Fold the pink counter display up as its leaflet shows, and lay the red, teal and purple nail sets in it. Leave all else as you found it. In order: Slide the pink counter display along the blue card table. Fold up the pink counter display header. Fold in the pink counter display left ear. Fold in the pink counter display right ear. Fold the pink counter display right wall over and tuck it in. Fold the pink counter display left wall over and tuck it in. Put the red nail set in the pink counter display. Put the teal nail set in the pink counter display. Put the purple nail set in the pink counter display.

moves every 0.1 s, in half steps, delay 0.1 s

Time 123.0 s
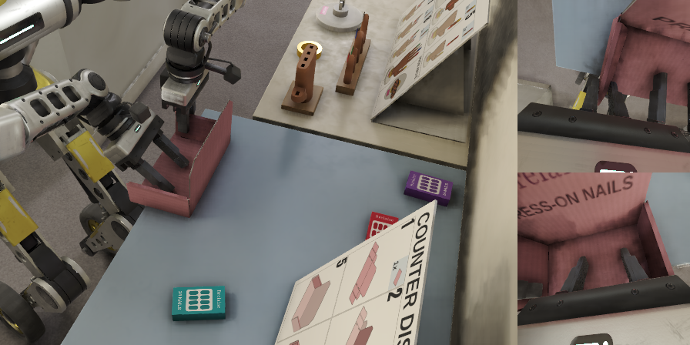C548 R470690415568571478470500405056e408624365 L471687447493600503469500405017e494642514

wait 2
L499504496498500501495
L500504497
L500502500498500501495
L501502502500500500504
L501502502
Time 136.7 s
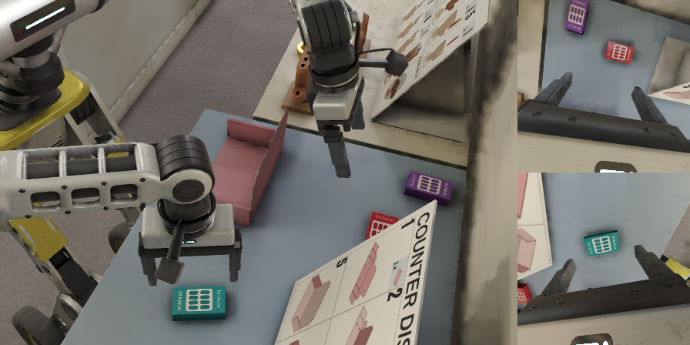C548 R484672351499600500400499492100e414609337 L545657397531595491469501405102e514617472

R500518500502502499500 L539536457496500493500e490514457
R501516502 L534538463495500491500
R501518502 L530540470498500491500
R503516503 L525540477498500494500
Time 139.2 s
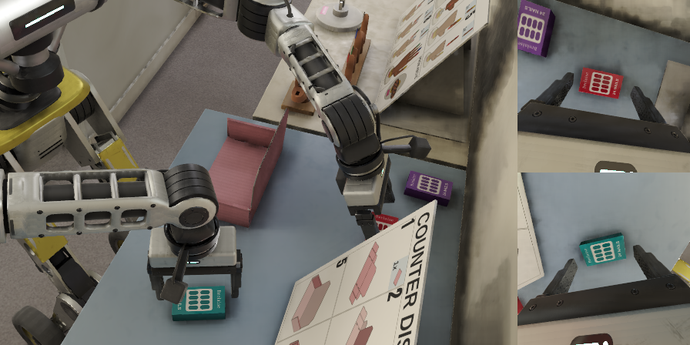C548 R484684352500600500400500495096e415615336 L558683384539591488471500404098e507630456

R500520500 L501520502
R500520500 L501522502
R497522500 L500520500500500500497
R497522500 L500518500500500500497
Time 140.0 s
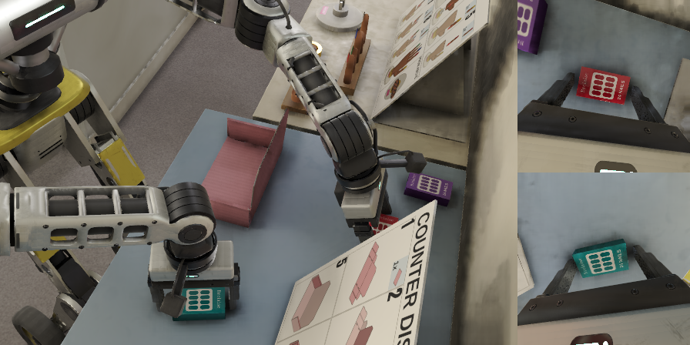C548 R484691352500600500400500495096e416618336 L558690384539591488471500404095e507633456

hold
R500500500500500500496 L500500500500500500496
hold
R500500500500500500496 L500500500500500500496
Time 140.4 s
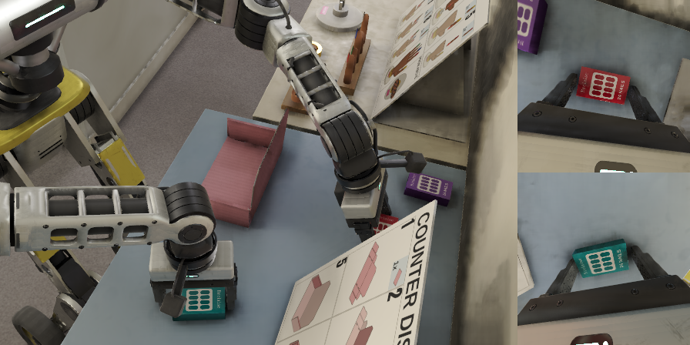C548 R484691352500600500400500495089e416618336 L558690384539591488471500404087e507633456

hold
R500500500500500500496 L500500500500500500496
hold
R500500500500500500496 L500500500500500500496
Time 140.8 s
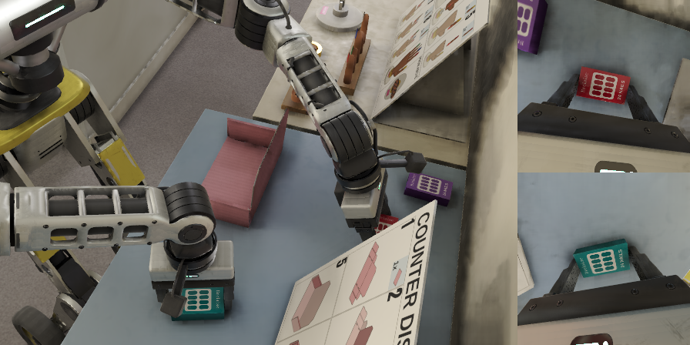C548 R484691352500600500400500495081e416618336 L558690384539591488471500404079e507633456

hold
R500500500500500500496
L500500500500500500496
R500500500500500500496
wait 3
R500490500 L500490500
R500480500 L498478501
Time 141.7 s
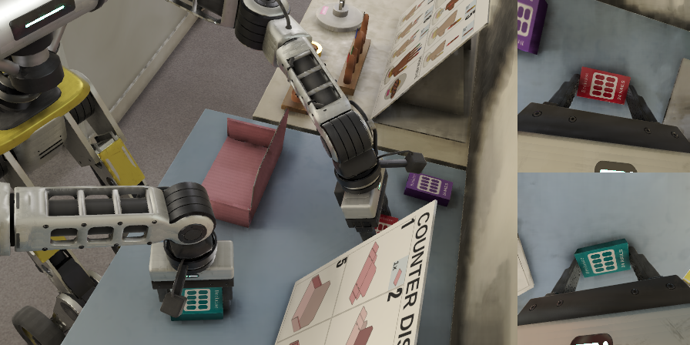C548 R484691352500600500400500494076e415617336 L558690384539591488471500404077e507632456

R500476500 L496470501
R500476500 L494468502e507478512
R500480500 L493458504
R500482500501498502500 L487448506
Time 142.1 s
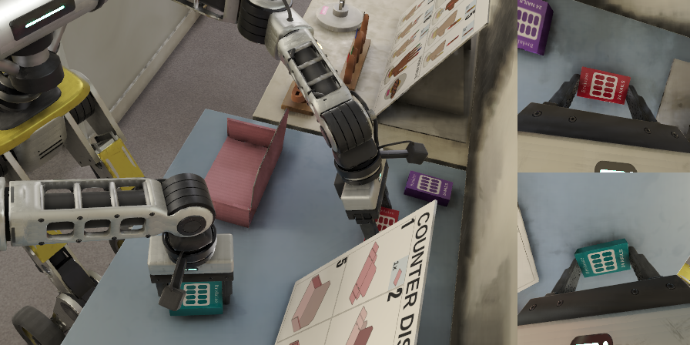C548 R484686351500600500400500495076e415615336 L558683385539591488471500404077e508628458

R500486500501490502500 L480438507
R500488500500482500500 L475434511500502500500
R498488501499478498500 L472432513
R498488504500478500500 L469432513
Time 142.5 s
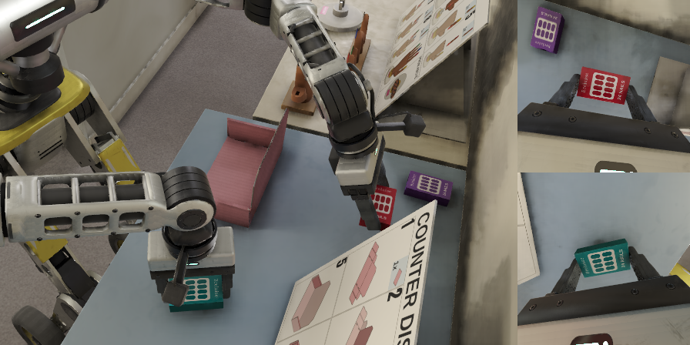C548 R484683351500600500401500485076e414614336 L553669387539591488470500405077e511622463

R498490504500478500500 L465442514e507468523
R500490506500478500500 L460452515
R498490507500478500500 L456464516
R495490507500478500500 L451474520
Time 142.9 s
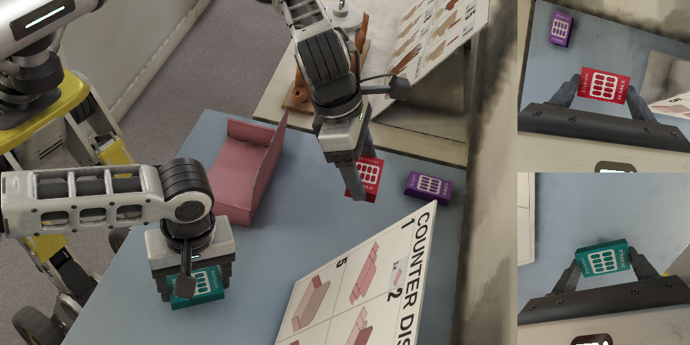C548 R483681353500600500405500469076e414613336 L545657390539591488470500405077e512616468

R495490507500476500500 L444480524
R495488507500476500500 L435480526
R495490510500478500500 L429484528e505488527
R495492510500478500500e498490501 L427488528e504490523
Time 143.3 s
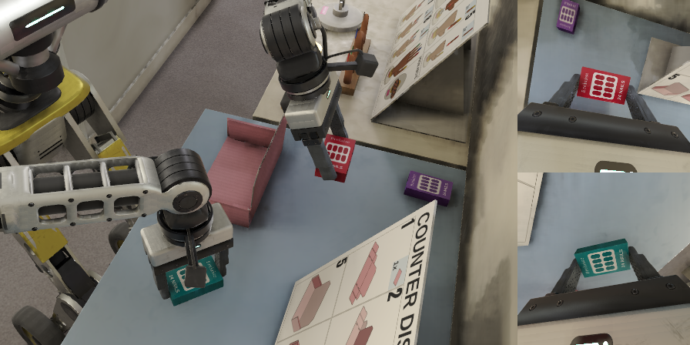C548 R482678354500600500412500452076e413613335 L532652395539591487470500405077e514614474

R495492510500478500500 L428492526e503492519
R495490512500478500500 L433496525
R495490512500478500500 L433500525
R492492512500478500500 L431504527
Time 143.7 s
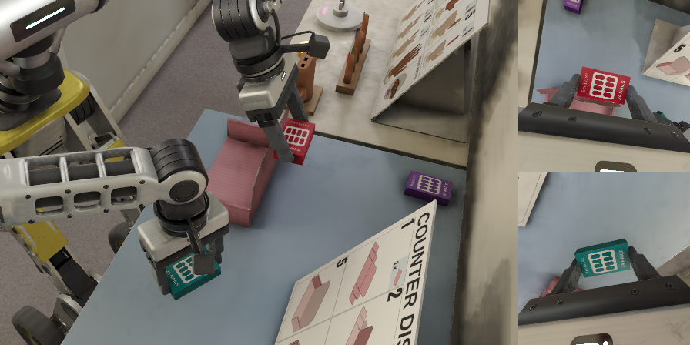C548 R481677357501600500421500438076e413611336 L516651401539591488470500405077e514613477

R492494512500478500500 L431508527e500494503
R493494514500478500500 L434512524e500480506
R492494515498478501500 L449516520e498484501
R492494515500478500500 L465522511e500500497
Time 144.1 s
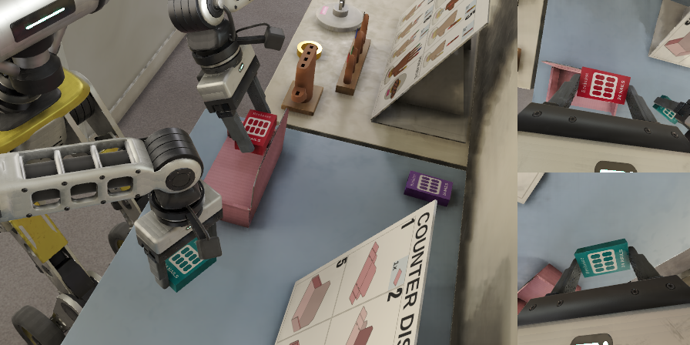C548 R480675359500600500433500426076e412610335 L502653407539591488470500405077e514611477

R490496516501478502500 L483528504e503510500
R490496516501478502500 L496532501
R491496518500476500500 L503540500
R491496518500478500500 L503548500500502500500
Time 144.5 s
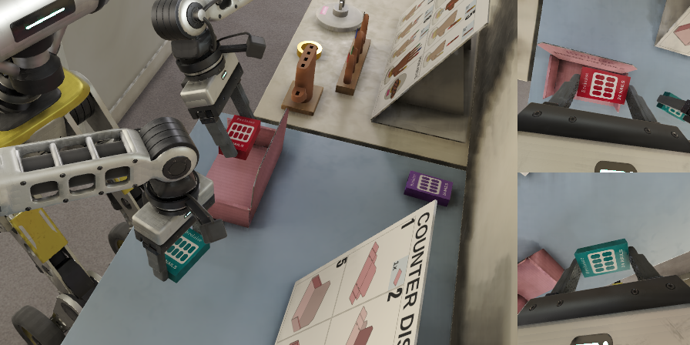C548 R478674363500600500447500415076e412610335 L499659408539591488470500405077e514614477

R490496519500478500500 L502554499
R490498519500478500500 L502560499
R489498517500478500500 L500568500
R489500517500480500500 L500566500
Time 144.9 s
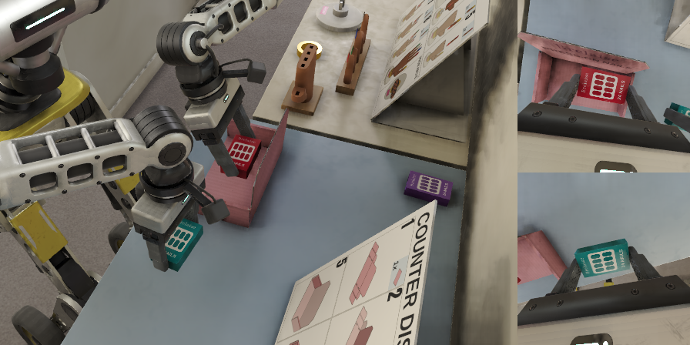C548 R475673367500600500462500408076e411610335 L499672408539591488469500405077e515621477

R493500511500486500500 L498542501
R498500504
hold
hold
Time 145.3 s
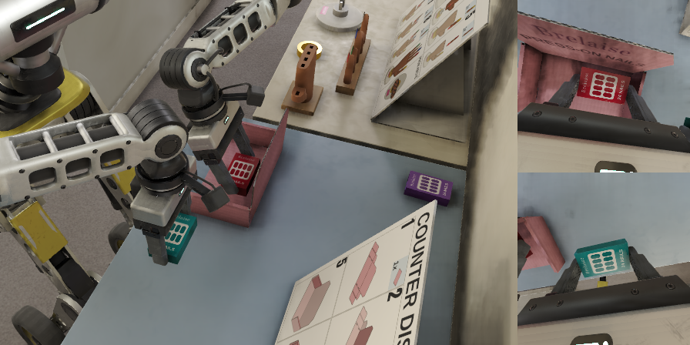C548 R474673369500600500470500405076e411610335 L499679408539591487469500405077e515625477

L502500499
L502504499
L502508499
L504510499
L504510499
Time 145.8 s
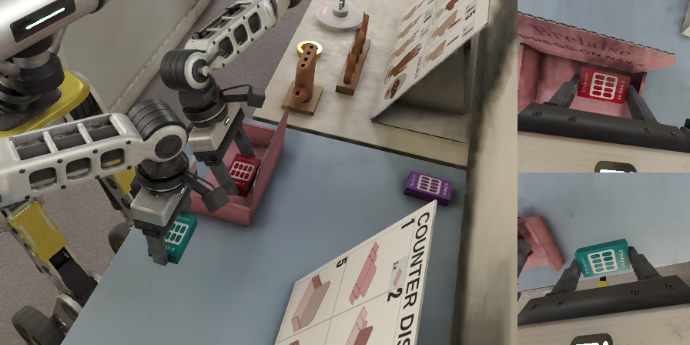C548 R474673369500600500470500405076e411610335 L499680408539591487469500405077e515625477

L504510499e500498500
L504510499
L503510497
L503510497
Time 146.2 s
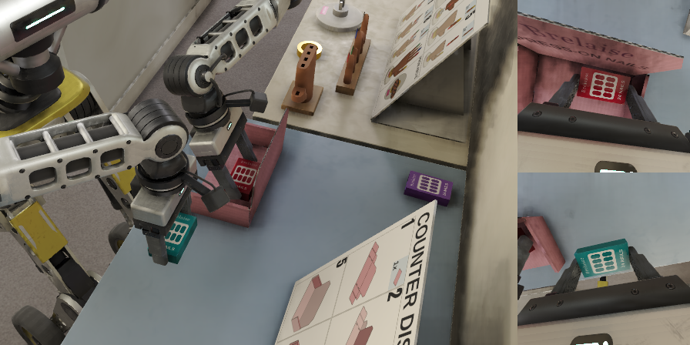C548 R474673369500600500470500405076e411609335 L501683408539591487469500405077e515626477

L504510499
L503512500
L503512500
L502512499
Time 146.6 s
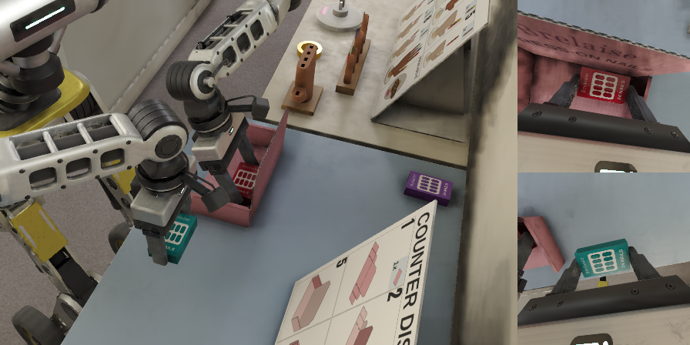C548 R474673369500600500470500405076e411610335 L501685407539591487469500405077e515627477

L502512499500500503500
L502512499
L503512500
L503512500
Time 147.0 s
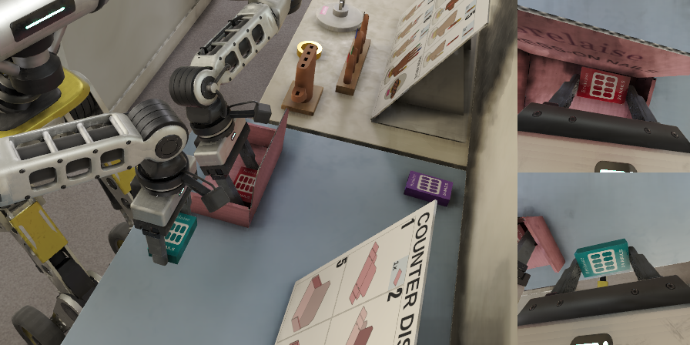C548 R474673369500600500470500405076e411609335 L502688407538592487469499405077e515628477

L501510502
L500508500
L500506500
L500500500
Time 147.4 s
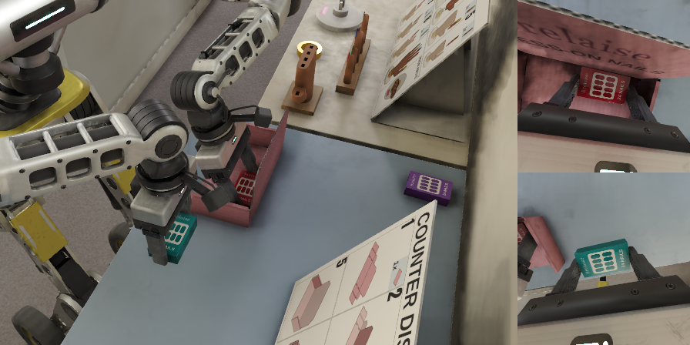C548 R474673369500600500470500405076e411609335 L502689407538591488469500405077e514629477

hold
hold
hold
hold
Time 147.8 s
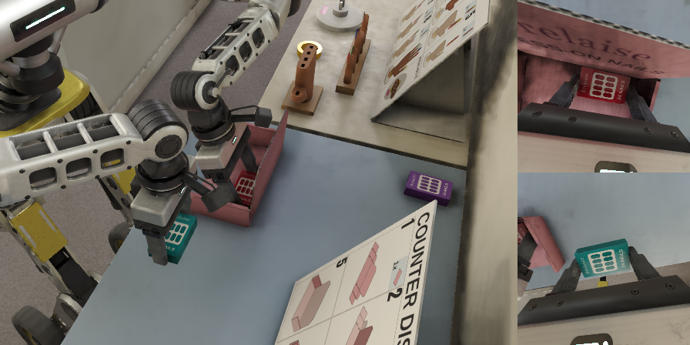C548 R474673369500600500470500405076e411610335 L502689407538592487469500405077e514629477

hold
L500500500500500497514
L500500500500500497507
hold
L498496501
L494486502
